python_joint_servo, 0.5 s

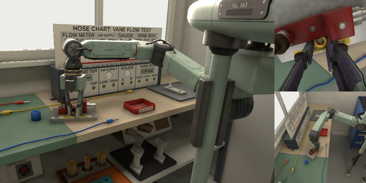R joints -13 107 -90 89 -73 91 120, 513 471 37, 0 0 -100, -31 -95 0, 22. Torso joints 565. Base. Camera -348 444 392, 92 -24 -30, -24 -97 5
arm.servo_j([-0.227, 1.867, -1.565, 1.545, -1.275, 1.585, 2.087])
arm.gripper.move(0.022)
torso.move(0.565)
base.move(0.000, 0.000, 0.000)

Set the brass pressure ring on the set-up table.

arm.servo_j([-0.250, 1.890, -1.538, 1.549, -1.250, 1.610, 2.062])
arm.gripper.move(0.017)
